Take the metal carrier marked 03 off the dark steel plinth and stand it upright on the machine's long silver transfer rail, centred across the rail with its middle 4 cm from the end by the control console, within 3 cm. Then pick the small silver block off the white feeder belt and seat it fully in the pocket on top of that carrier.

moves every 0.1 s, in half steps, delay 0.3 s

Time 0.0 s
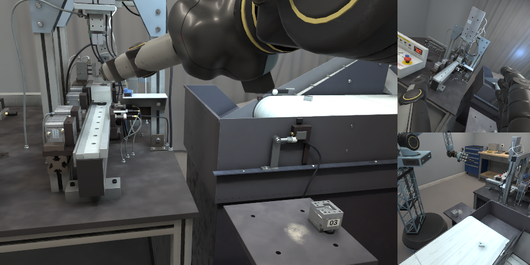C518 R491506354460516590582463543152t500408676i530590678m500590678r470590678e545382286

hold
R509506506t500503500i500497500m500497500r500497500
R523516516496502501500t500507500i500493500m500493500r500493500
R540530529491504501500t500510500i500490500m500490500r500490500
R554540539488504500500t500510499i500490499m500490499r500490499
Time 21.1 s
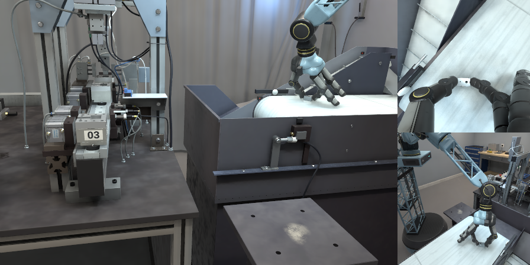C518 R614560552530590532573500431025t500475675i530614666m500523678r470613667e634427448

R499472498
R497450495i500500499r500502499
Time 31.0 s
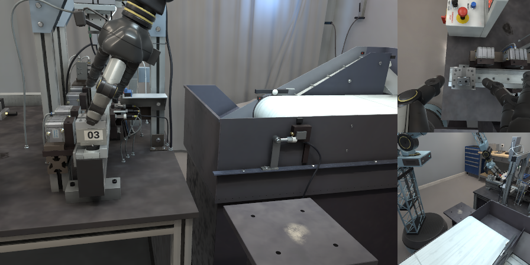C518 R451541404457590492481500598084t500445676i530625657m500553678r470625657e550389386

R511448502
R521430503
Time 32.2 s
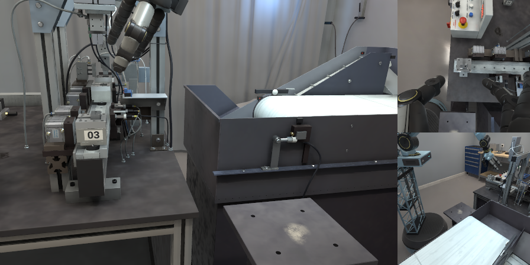C518 R463517406457590492482500598084t500445676i530625657m500553678r470625657e565370380

hold
hold
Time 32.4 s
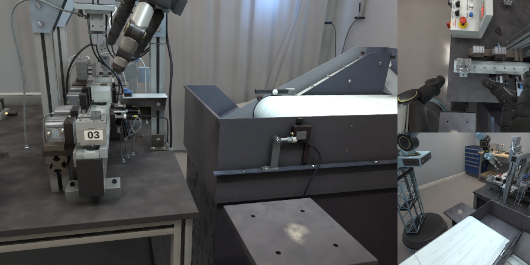C518 R463517406457590492481500598084t500445676i530625657m500553678r470625657e565370380

hold
hold
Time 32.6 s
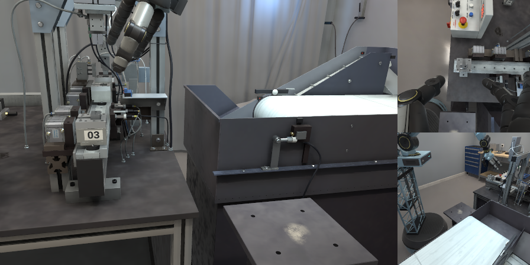C518 R463517406457590492481500598084t500445676i530625657m500553678r470625657e565370380

hold
hold
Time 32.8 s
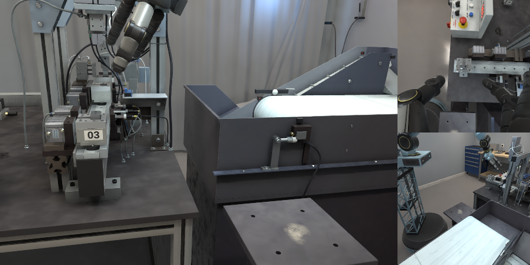C518 R463517406457590492481500598084t500445676i530625657m500553678r470625657e565370380

hold
hold
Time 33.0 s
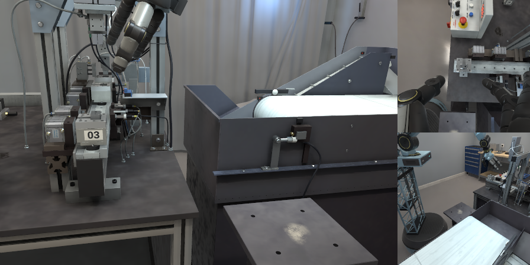C518 R463517406457590492481500598084t500445676i530625657m500553678r470625657e565370380

done
